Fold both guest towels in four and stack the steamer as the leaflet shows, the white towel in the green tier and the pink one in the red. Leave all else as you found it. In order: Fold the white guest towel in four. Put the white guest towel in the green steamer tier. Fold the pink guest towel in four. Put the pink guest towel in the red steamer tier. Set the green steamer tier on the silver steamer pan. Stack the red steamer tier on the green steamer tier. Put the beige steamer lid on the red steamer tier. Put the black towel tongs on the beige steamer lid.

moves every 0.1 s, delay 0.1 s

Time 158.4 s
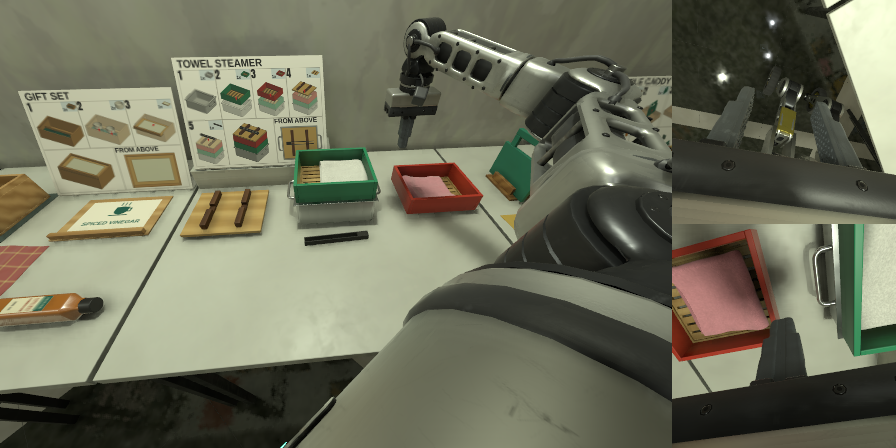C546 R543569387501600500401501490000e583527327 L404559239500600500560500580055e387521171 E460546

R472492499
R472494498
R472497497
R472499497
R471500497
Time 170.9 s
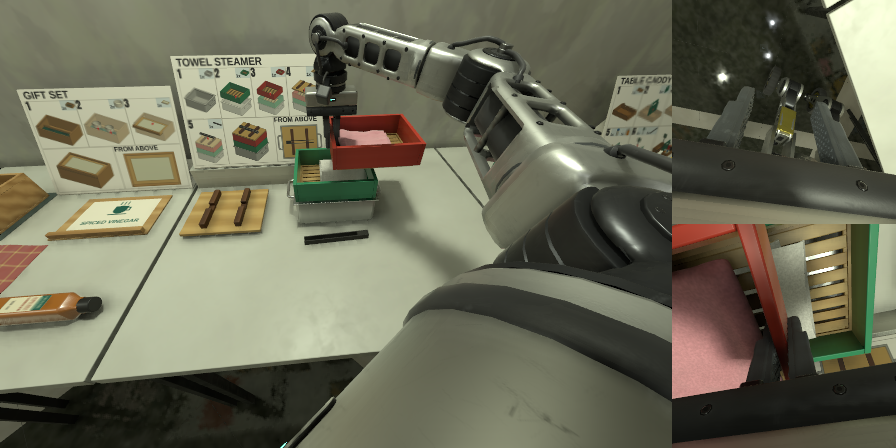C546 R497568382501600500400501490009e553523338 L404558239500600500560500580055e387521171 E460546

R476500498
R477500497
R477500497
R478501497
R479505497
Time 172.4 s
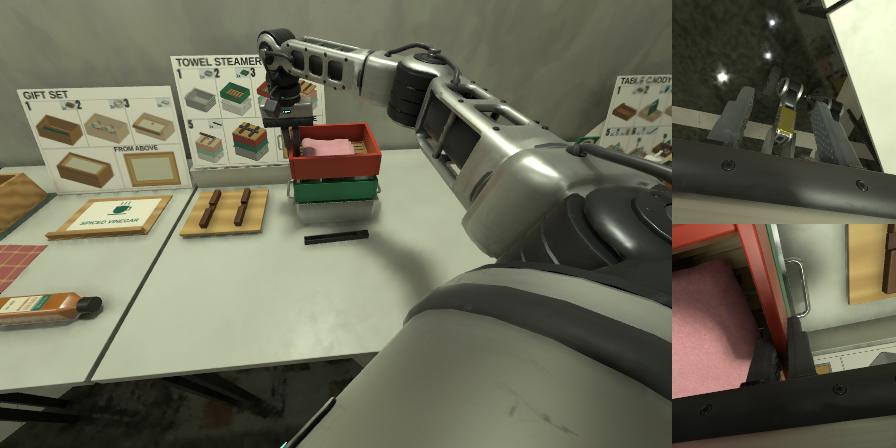C546 R474573380501600500400501490009e532525338 L404558239500600500560500580055e387521171 E460546

R500503500
R501503499
R501502499
R501502499
R500503500e501498499
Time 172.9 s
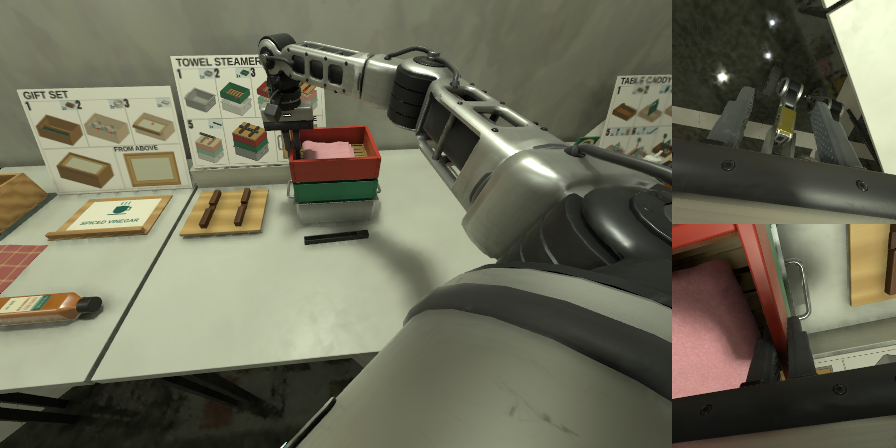C546 R474575380501600500400501491009e533526338 L404558239500600500560500580055e387521171 E460546

R500503500e501498500 Le501499500
R500502500
R501502500
hold
hold
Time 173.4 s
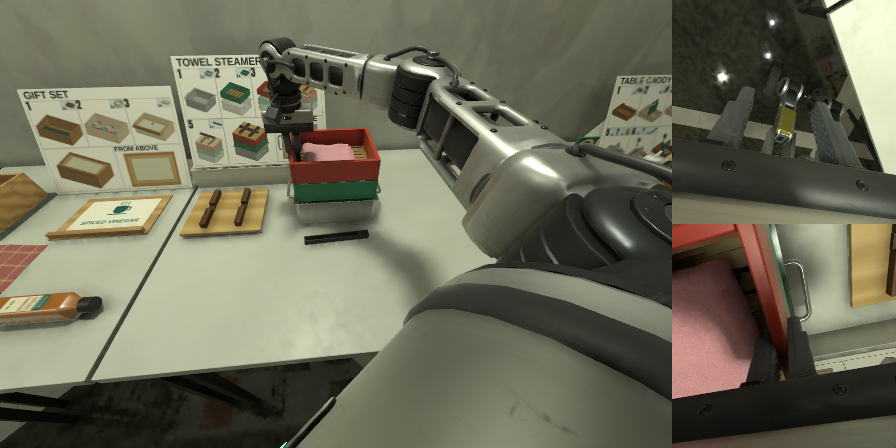C546 R474577380500600500400500491009e533525338 L404558239500600500560500580055e387521171 E460546

hold
R501502500500500500514
R501502500500500500513
R500500500
R499497500
R500490500
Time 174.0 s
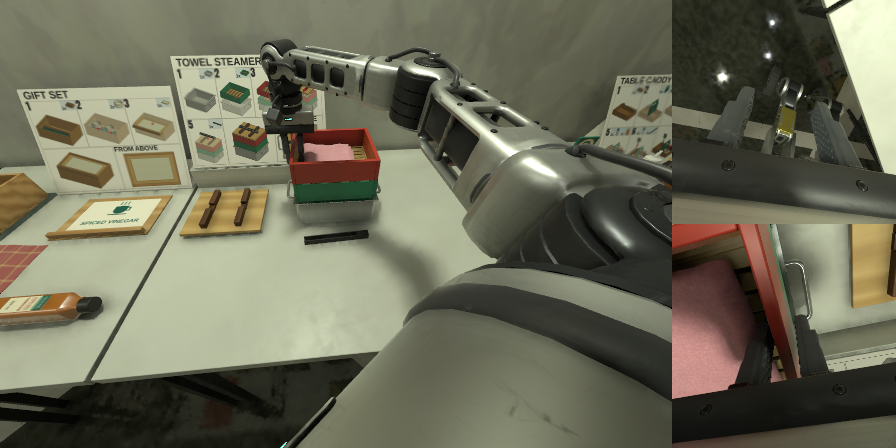C546 R474577380500600500400500491022e533526338 L404558239500600500560500580055e387521171 E460546

R500483500
R500475500500500500505
R499469499
R493471496502500501500
R487478495503500501500
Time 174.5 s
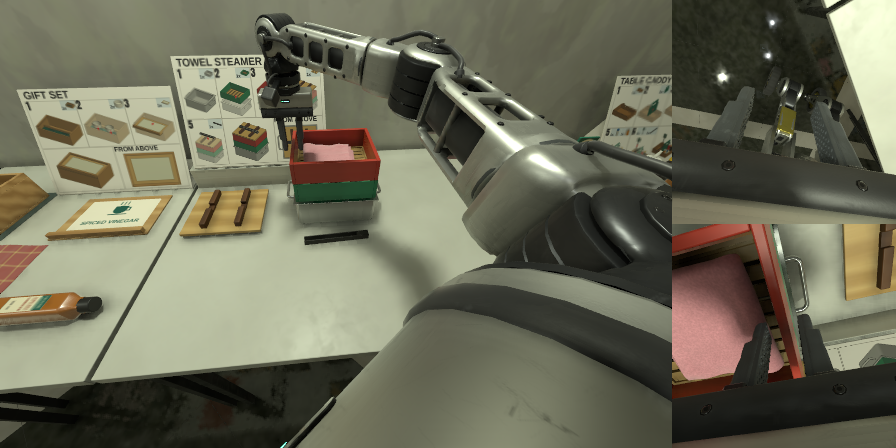C546 R474566380500600500400500491027e532521337 L404558239500600500560500580055e387521171 E460546

R490488496502500500500
hold
R500500500
hold
R497500499501500500504
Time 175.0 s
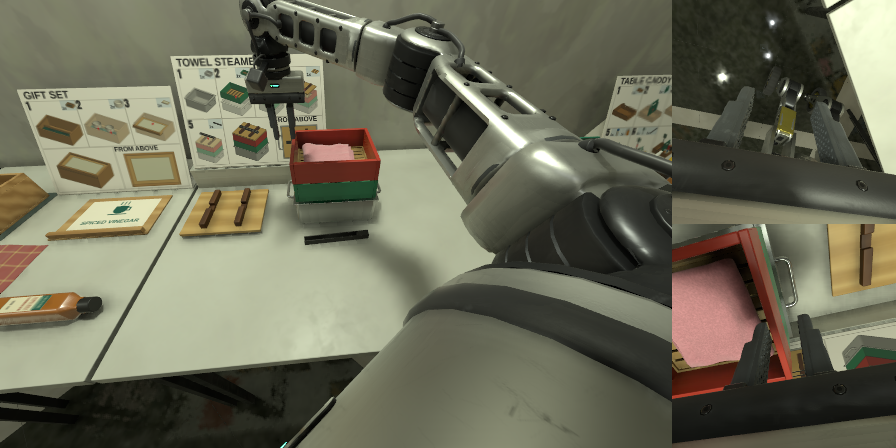C546 R471560378500600503400500491027e530518337 L404558239500600500560500580055e387521171 E460546

R486498495502500500500
R474497491503500500500
R469498489504500500500
R469500488505500501500
R470504488505500501500
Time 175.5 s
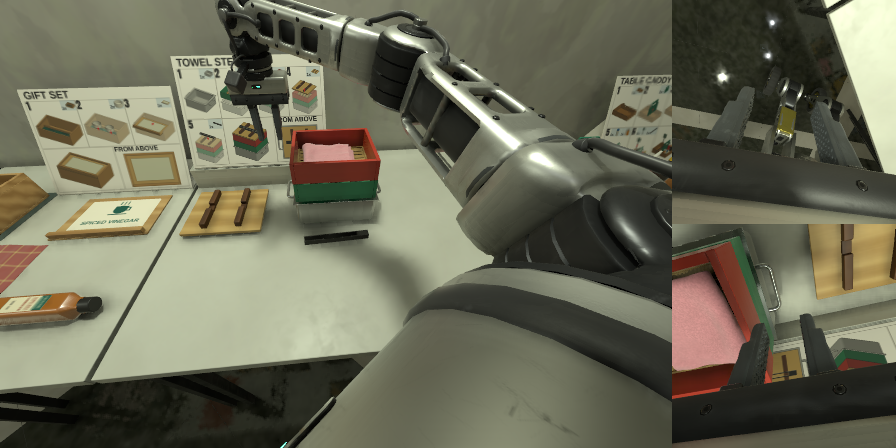C546 R461559374500600507400500491031e523517335 L404558239500600500560500580055e387521171 E460546

R470509488504500500500
R471514489504500500504
R474517489504500501500
R477520491504500501500
R478523492504499500500
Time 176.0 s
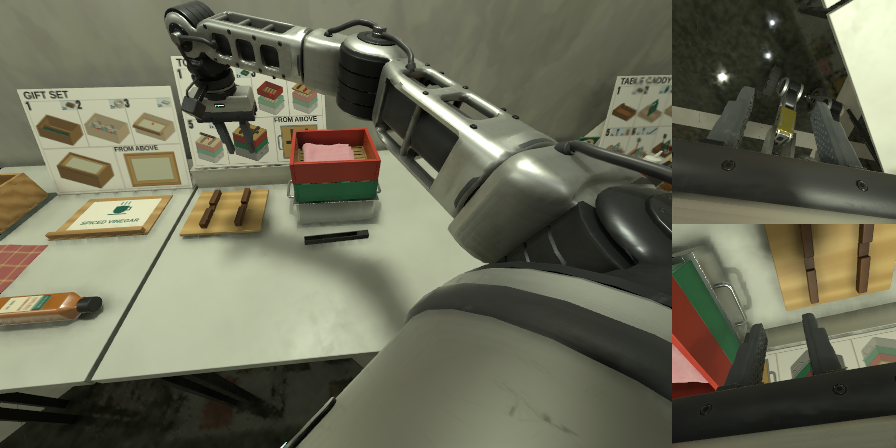C546 R445565368499599516400500491035e512519331 L404558239500600500560500580055e387521171 E460546

R481528494504500500500
R485531495503500501500
R490533497
R492533498
R494534499
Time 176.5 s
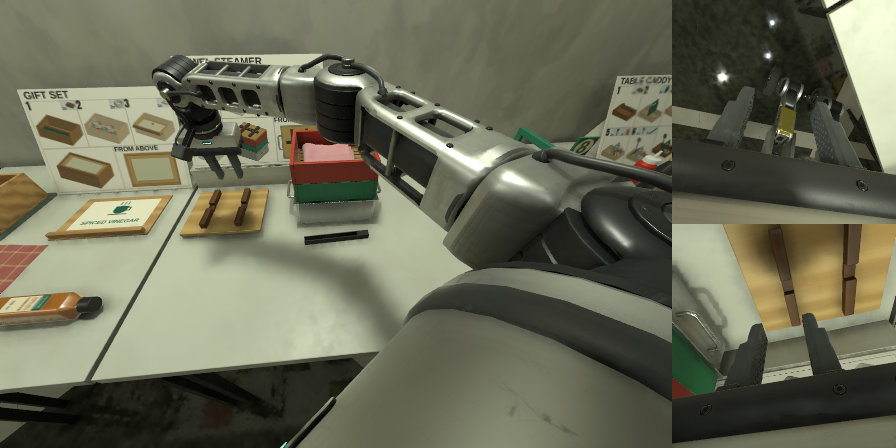C546 R436581365498598521400500491035e505527328 L404558239500600500560500580055e387521171 E460546

R496533499
R499527499
R500519499
R500509500
R500503500
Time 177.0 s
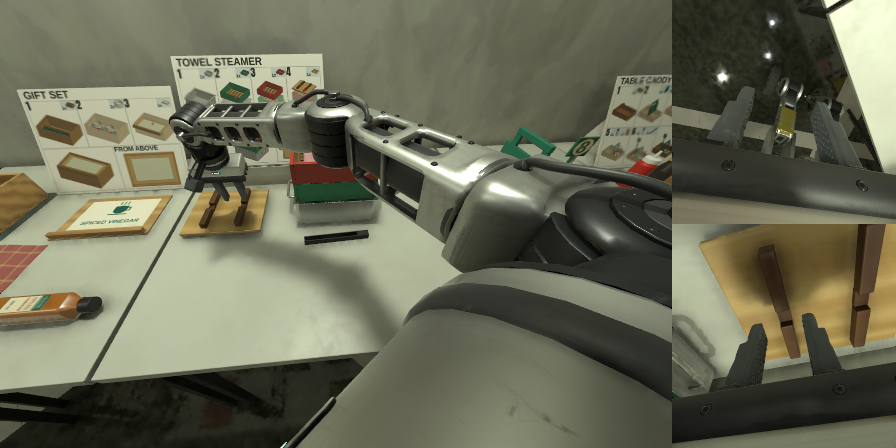C546 R434596364498598521400500491035e502535327 L404558239500600500560500580055e387521171 E460546

hold
hold
R500503500
R501506499
R501511499
R501515500
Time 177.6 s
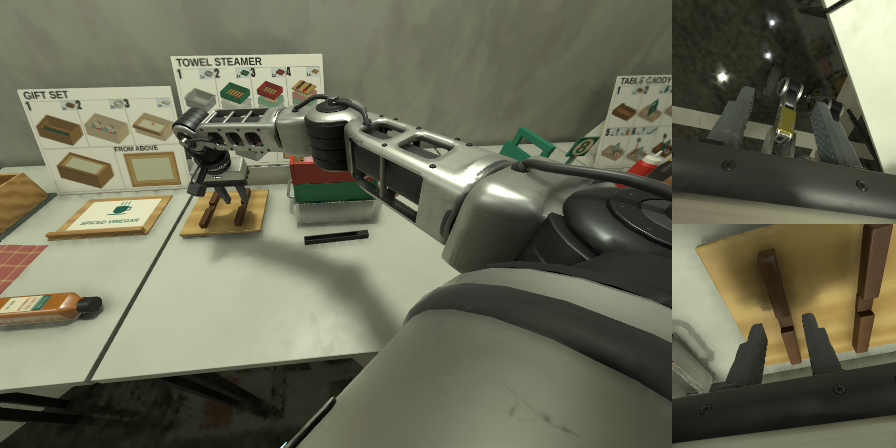C546 R434599364498598521400500491035e502536327 L404558239500600500560500580055e387521171 E460546

R500516499
R500515499
R499512499
R500509500
R500505500
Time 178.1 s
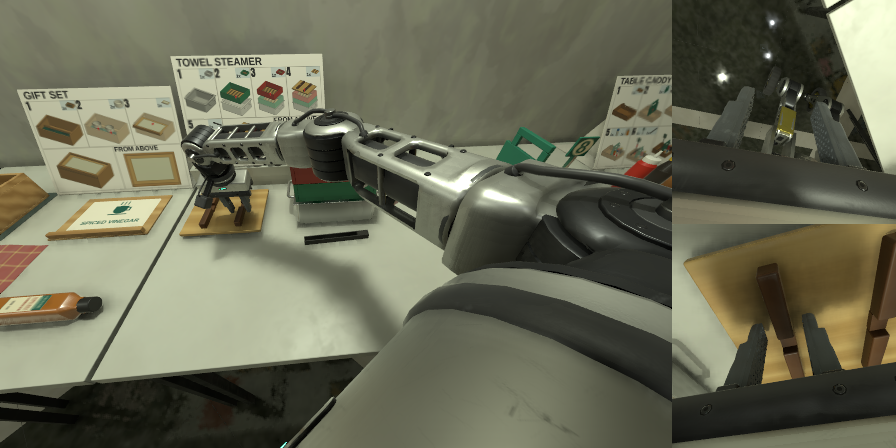C546 R434607364498598521400500491035e501540325 L404558239500600500560500580055e387521171 E460546

R500502500501501500500
R500500500
R500499500500500500500
hold
R500500501500500500485
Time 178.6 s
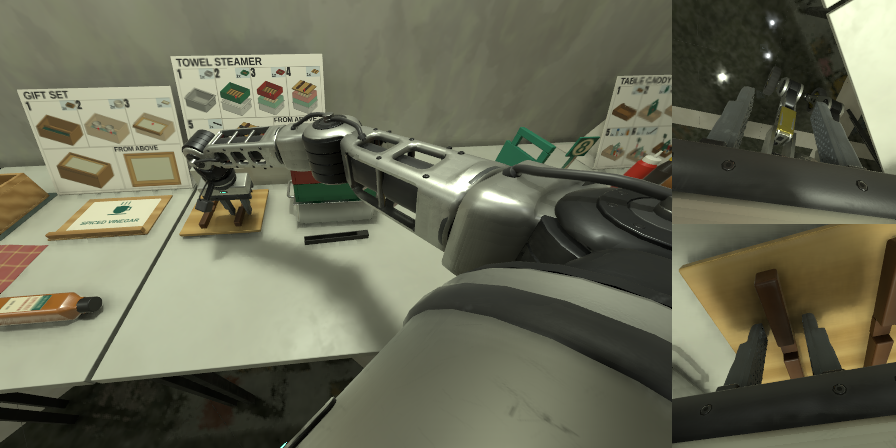C546 R434608363498598522400500492035e501540325 L404558239500600500560500580055e387521171 E460546

hold
hold
hold
R500500499500500500480
hold
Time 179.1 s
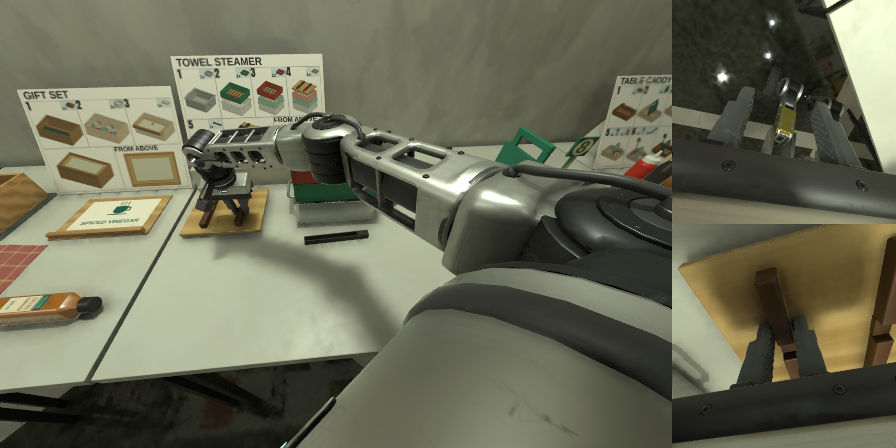C546 R434608364498598522400500492015e501540325 L404558239500600500560500580055e387521171 E460546

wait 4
R500498500
R500497500
R499495501
R499493501
R500492500
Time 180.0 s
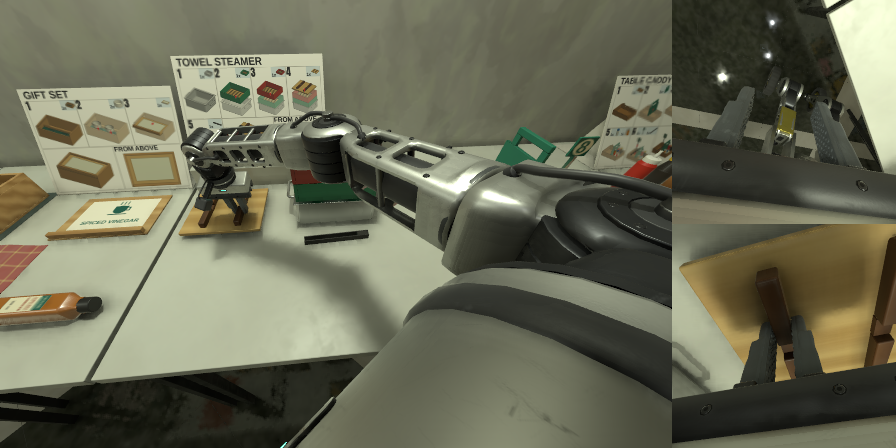C546 R434607364498598522400500491016e501540325 L404558239500600500560500580055e387521171 E460546

R500493500
R500493499
R499493499
R499494500
R499495500
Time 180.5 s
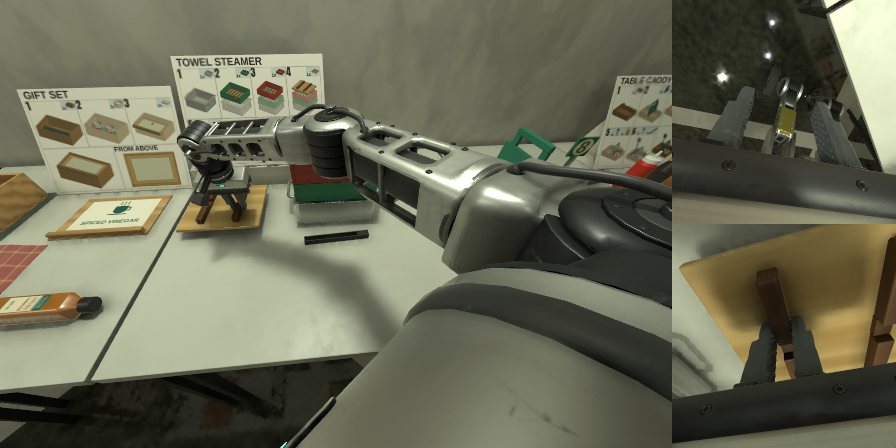C546 R434603363498598522400500492016e502538326 L404558239500600500560500580055e387521171 E460546

hold
R500498500
hold
hold
R500493499
R500487499
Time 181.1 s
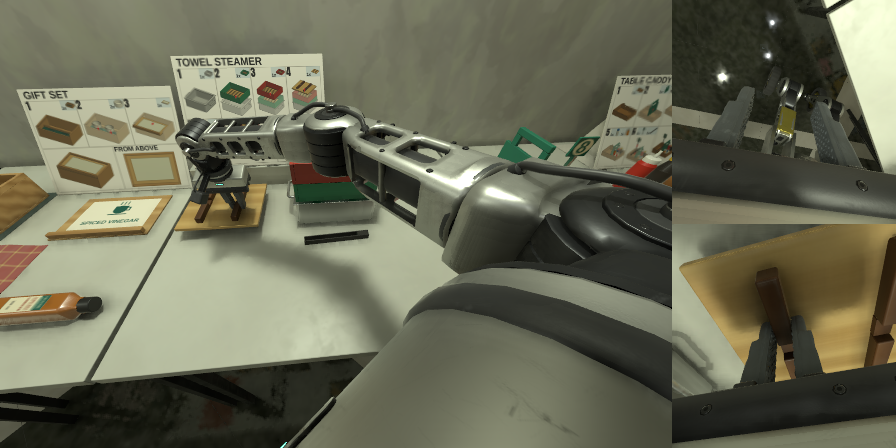C546 R434602363498598522400500492016e502538326 L404558239500600500560500580055e387521171 E460546

R500480500
R501476500
R501474499
R501474498
R501473499
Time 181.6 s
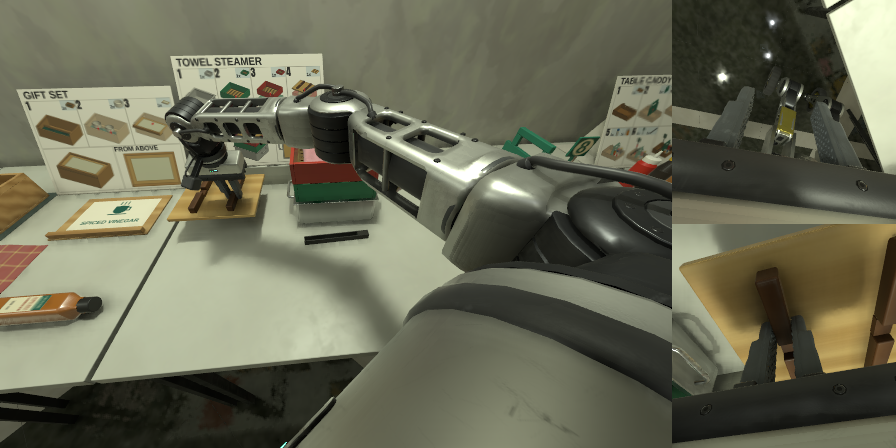C546 R435592363498598522400500492016e504532327 L404558239500600500560500580055e387521171 E460546

R502473500
R502473500
R503473500
R504474499
R506474499
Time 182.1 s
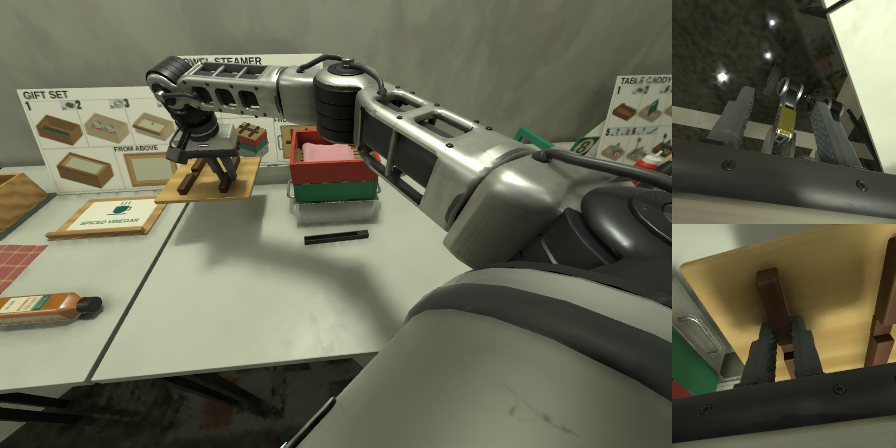C546 R436577363498598522400500491016e505525328 L404558239500600500560500580055e387521171 E460546

R507474500
R509475501
R511476502
R513478503
R517480504
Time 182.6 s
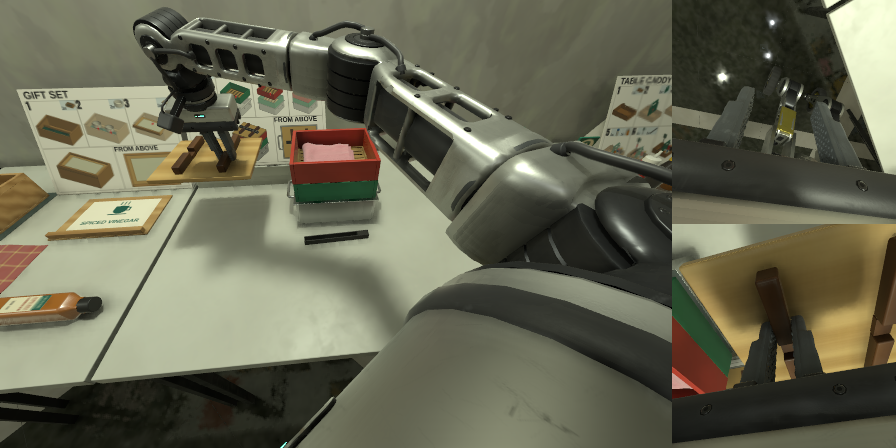C546 R440564363498598522400500491016e510518330 L404558239500600500560500580055e387521171 E460546

R520483504
R522487504
R524491504
R525492504
R525493504e525495505
